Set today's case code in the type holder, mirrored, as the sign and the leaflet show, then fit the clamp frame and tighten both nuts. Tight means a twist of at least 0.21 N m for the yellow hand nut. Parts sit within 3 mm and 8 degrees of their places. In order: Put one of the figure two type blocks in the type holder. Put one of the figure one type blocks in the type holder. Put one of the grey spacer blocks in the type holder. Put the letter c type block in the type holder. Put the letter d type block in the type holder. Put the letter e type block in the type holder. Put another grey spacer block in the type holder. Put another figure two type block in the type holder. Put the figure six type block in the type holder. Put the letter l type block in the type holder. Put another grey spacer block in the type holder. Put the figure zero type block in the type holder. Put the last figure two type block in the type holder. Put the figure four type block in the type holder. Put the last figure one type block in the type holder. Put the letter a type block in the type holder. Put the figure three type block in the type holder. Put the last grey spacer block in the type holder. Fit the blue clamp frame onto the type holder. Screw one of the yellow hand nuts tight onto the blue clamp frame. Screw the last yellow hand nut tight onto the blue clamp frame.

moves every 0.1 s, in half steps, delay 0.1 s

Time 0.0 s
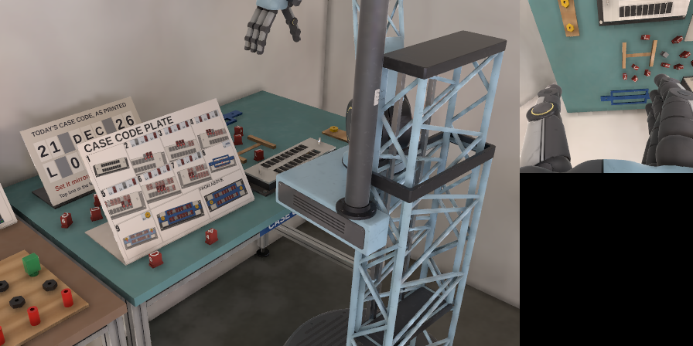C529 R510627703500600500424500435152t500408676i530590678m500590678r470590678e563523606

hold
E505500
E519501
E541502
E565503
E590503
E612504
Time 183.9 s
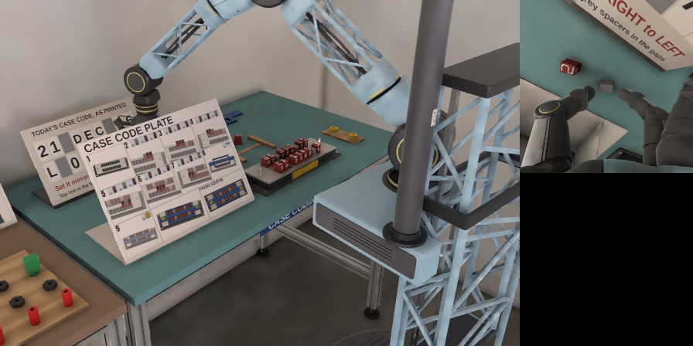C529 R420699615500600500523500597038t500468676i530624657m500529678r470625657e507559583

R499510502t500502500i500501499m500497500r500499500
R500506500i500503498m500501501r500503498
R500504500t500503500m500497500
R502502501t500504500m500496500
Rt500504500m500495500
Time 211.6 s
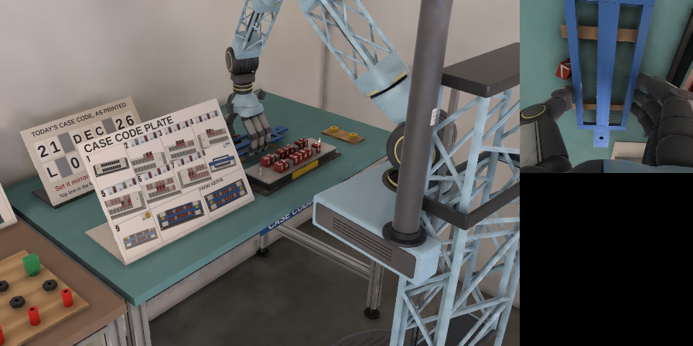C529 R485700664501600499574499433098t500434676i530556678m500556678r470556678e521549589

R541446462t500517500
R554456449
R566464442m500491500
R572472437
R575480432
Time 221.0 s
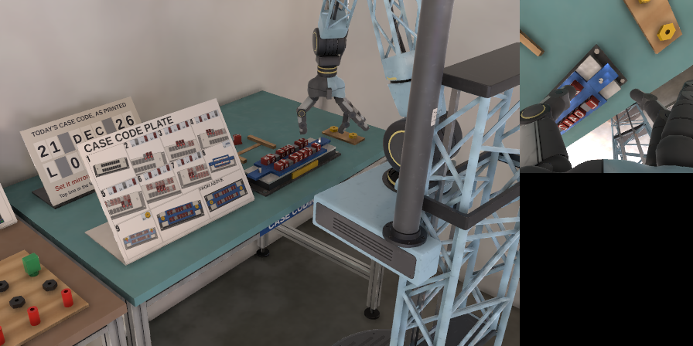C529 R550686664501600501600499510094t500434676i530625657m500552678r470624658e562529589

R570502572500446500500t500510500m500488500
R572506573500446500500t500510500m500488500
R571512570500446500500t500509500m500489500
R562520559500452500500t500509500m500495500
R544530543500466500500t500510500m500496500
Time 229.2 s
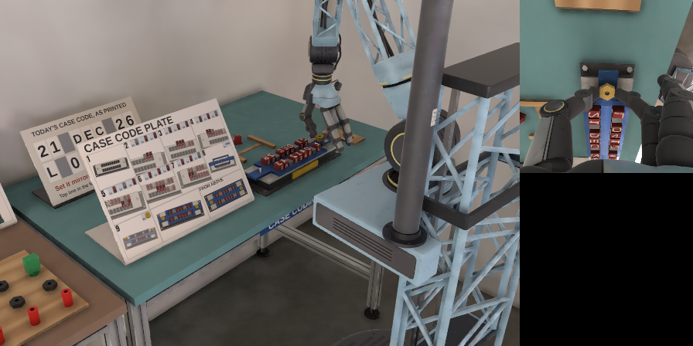C529 R545692664500600500573500432024t500476675i530595677m500524677r470606672e547535590

hold
R500500500500500500500
hold
hold
hold
R500500500
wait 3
Rt500509497m500483494
Rt500503499m500495499r500501500
Rt500499500m500501500
hold
Rt500499500
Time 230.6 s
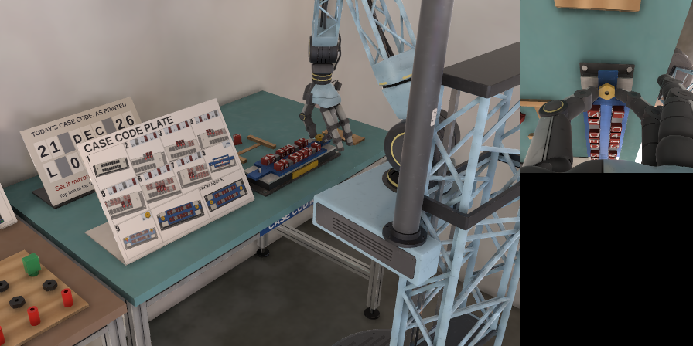C529 R545692664500600499573499432026t500475675i530595677m500524677r470606672e547534590

Rt500499500m500500499
R503500502
R516502515
R524502525i500529480r500518486
R511502524t500503499i500526484m500495499r500515489
R489500510t500506498i500514492m500491498r500505496
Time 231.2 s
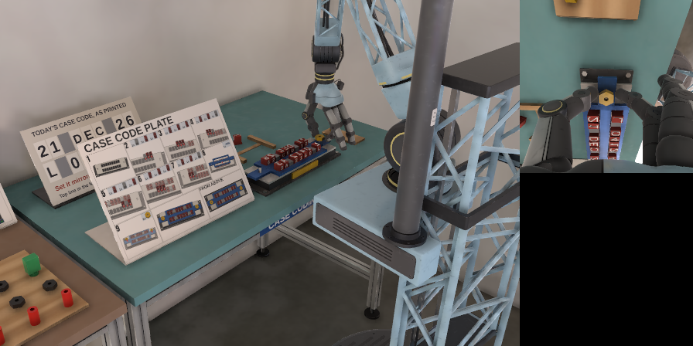C529 R547693666500600500573499432029t500473675i530595676m500526677r470606671e547535592

R465498480t500500501i500510492m500502501r500507494
R456498457502498501500t500499501m500501501
R475500453t500501500i500504497m500491498r500504497
R513500473t500506498i500494505m500483496r500494505
R543500514t500508497i500492506m500485495
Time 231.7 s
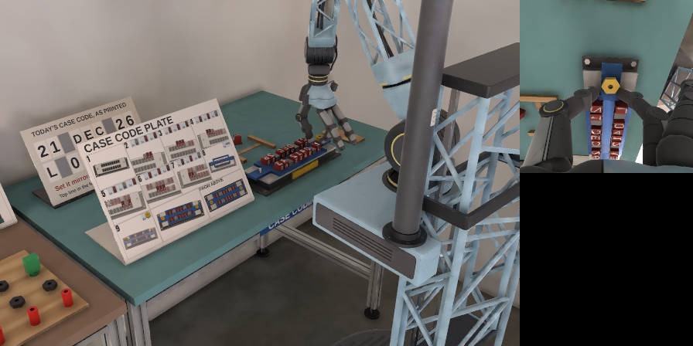C529 R542693661500600500574500432028t500475675i530623658m500526678r470623658e546534588

R547500542t500497501i500503497m500504502r500503497
R525502547498502499500
R494500532m500507503
R463500488m500503501
R458500454
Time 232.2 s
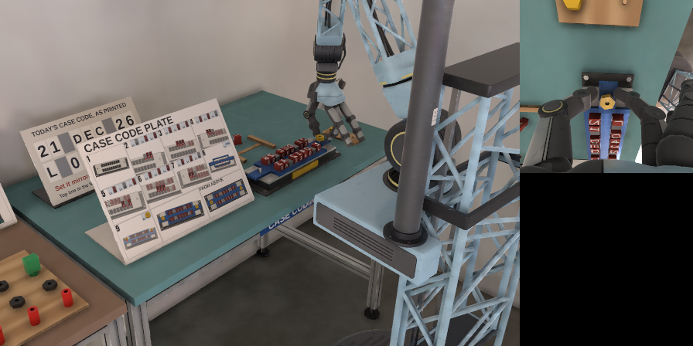C529 R547693669500600499573500432028t500473676i530623658m500524678r470624658e547536593

R484498451m500495499
R513500473m500494498
R542498513m500498499
R546498544
R521500545
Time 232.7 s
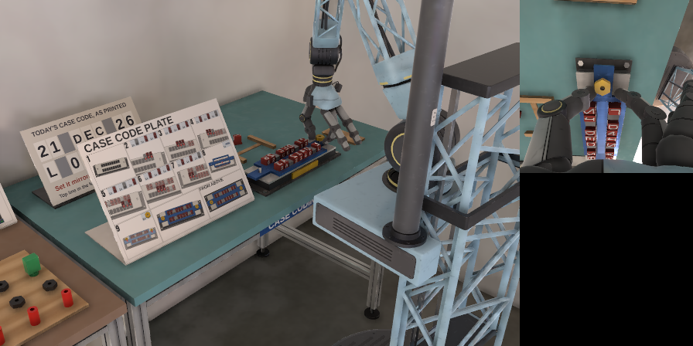C529 R546692662500600500573500432033t500468677i530624657m500524678r470625657e548534589

R484498525t500506498
R455498488t500503499
R452500460t500501500
R479500455
R513500473m500493499
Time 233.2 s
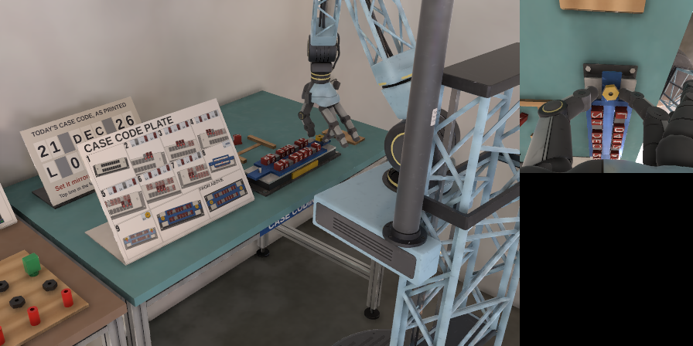C529 R544692666500600499573499432034t500474676i530624657m500531679r470625657e546535589

R543500511m500497500
R544498543m500499500
R520500546
R488502526t500505499
R459502486t500502499
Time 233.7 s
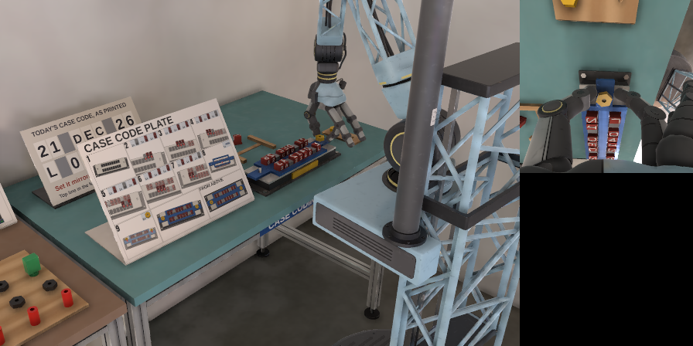C529 R548692667500600500573500432029t500472676i530624657m500524678r470625657e548535592

R454502456
R478500453
R515500474m500493499
R545500512t500499500m500498499
R547498542
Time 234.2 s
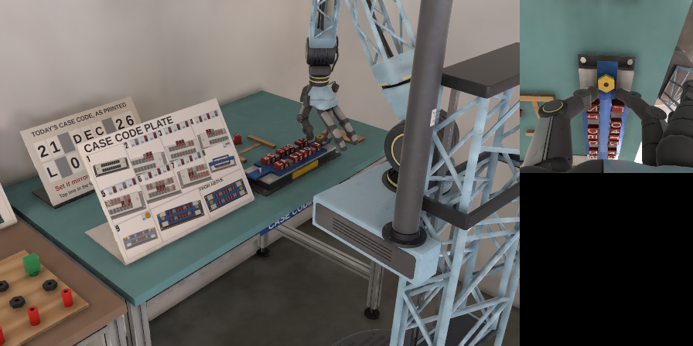C529 R544693660500600500573500432028t500474676i530624657m500525678r470625657e546534587

R521500545t500504499m500501500e505512532
R485500526t500506499
R457500489t500503500
R454500461t500501500
R480500454m500494499
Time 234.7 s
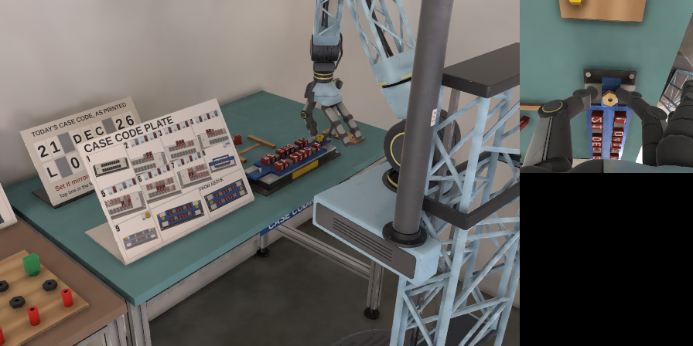C529 R545692667500600499573499432033t500474676i530624657m500530679r470625657e547535591

R514502471m500492498
R541502510m500497499
R544500543
R518502545m500501500
R485502526t500505499
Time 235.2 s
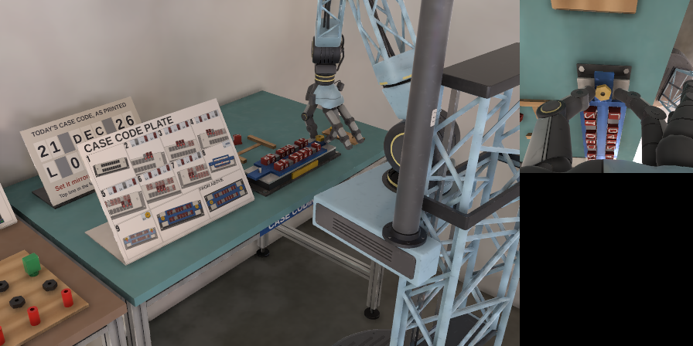C529 R547692663500600500573500432032t500469677i530624657m500524678r470625657e548534591

R458500487t500502500
R457500460t500501500
R479500455
R515500474m500492499
R545498512m500497500
